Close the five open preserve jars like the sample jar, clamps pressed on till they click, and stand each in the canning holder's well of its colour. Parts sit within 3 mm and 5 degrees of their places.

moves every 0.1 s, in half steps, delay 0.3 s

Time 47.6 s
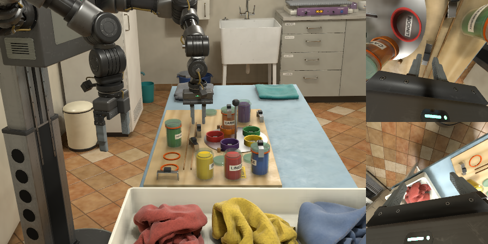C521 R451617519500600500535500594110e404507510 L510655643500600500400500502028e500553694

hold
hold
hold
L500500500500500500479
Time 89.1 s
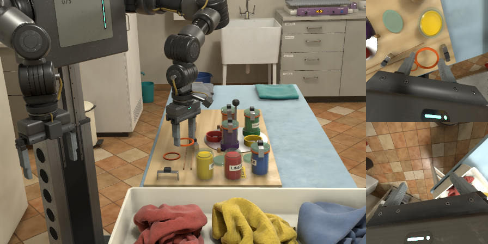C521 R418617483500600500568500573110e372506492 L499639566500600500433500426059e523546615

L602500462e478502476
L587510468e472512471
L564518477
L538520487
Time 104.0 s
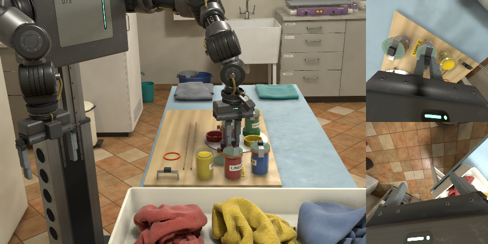C521 R418617483500600500568500573110e372506492 L533637554500600500402500479015e517541609

L500516500
L498512501
L500512500
L500512500
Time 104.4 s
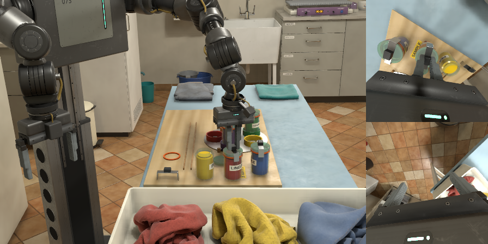C521 R418617483500600500568500573110e372506492 L533641554500600500402500479015e516545608

hold
hold
L500502500
L498488501
L496462508
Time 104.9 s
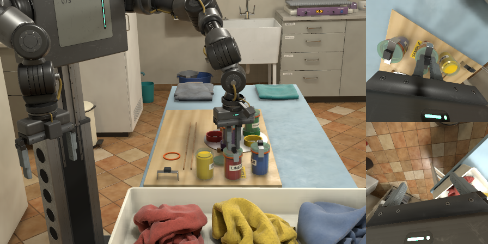C521 R418617483500600500568500573110e372506492 L533641554500600500402500479015e515545607

L491434517500502500500
L478422540500506500500
L466422563500508500500
L458432582500508500500e558432582
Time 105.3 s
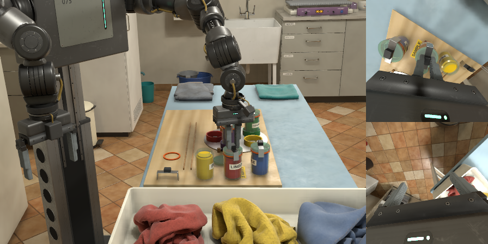C521 R418617483500600500568500573110e372506492 L533639554500600500402500479015e517543609

L458444592501508502500
L462456597502510503500
L467462600501510502500
L472466607501510502500
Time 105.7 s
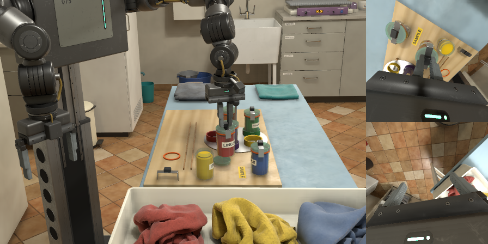C521 R418617483500600500568500573110e372506492 L527624565501600499401501483015e527529621

L478472610501512502500
L487472612501512502500
L497476612501512502500e525476598
L509478611501510502500e520480602
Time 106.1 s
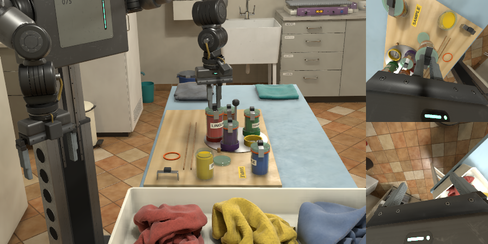C521 R418617483500600500568500573110e372506492 L520617585501600500401501490015e536522639

L514486607501510502500e516490603
L516506597501510502500e512506592
L518528583501508502500
L516556564502506499500
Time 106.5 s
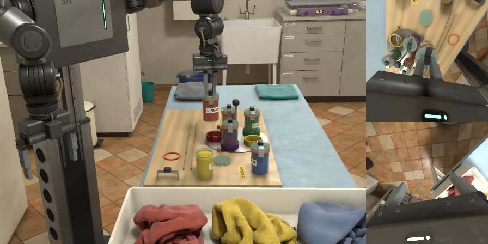C521 R418617483500600500568500573110e372506492 L519612607500600499400500498015e541518658

L512574547502506499500
L507578528500506500500
L506564513500504500500
L501544504
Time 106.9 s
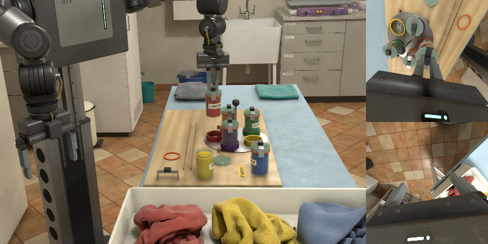C521 R418617483500600500568500573110e372506492 L523617624500600500400500504015e544522675

L498528501
hold
L498502501
hold
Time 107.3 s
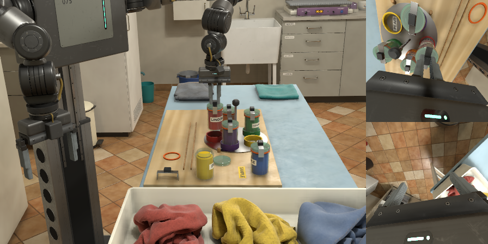C521 R418617483500600500568500573110e372506492 L524631628500600500400500507015e545532677

hold
L500504500
L499512498
L497518500
L499522498
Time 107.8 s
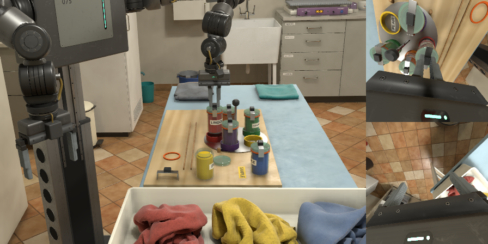C521 R418617483500600500568500573110e372506492 L524633628500600500400500507015e545533676

L500522500e500512490
L500522500e500510490
L500516500
L497512500500502500515
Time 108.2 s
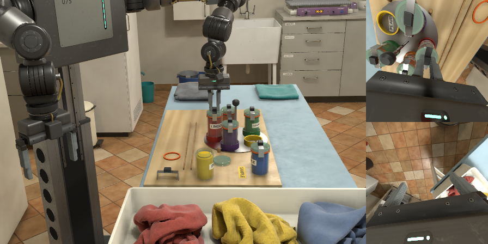C521 R418617483500600500568500573110e372506492 L524637628500600500400500507015e545536675

L497504500500502500513
L498502501
hold
L501498502500500500540
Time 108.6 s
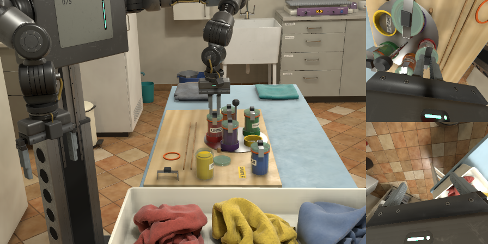C521 R418617483500600500568500573110e371507492 L524640628500600500400500507015e545538674

L500488500500500500540
L497476500500498500540
L492466493500492500540
L483462485500486500530
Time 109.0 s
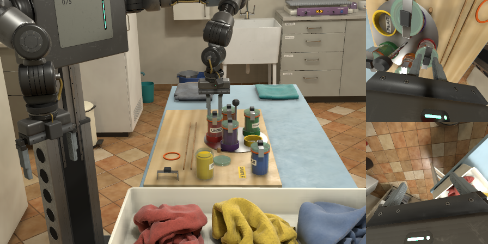C521 R418617483500600500568500573110e371507492 L524640628500600500400500508028e545538674

L462476469500478500500
L446496451500470500500
L432516444500464500500
L428528439500462500500e484528400
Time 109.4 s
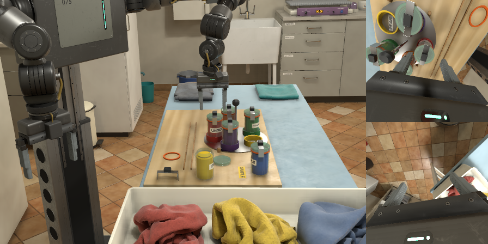C521 R418617483500600500568500573110e372507492 L521633626500600500400500501072e545534673

L426536439500462500500e478532395
L427540441500462500500e474536400
L428542442498460501500e464540403
L431546443498460501500e461548413
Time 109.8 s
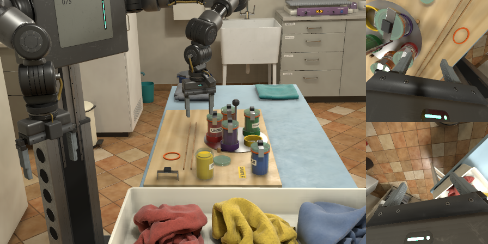C521 R418617483500600500568500573110e372506492 L508637615500600500403500476072e543537657

L435550444500462500500
L439556449500462500500
L451558458500466500500
L463554470498472501500
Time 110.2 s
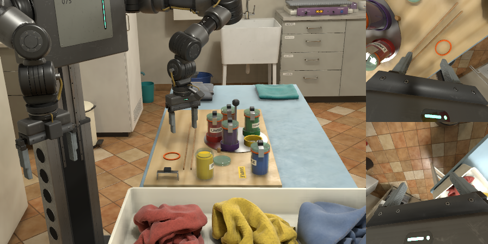C521 R418617483500600500568500573110e372506492 L494646603500600500413500451072e537545637

L482542484497480500500
L491528495499488498500
L499514498500494500500
hold
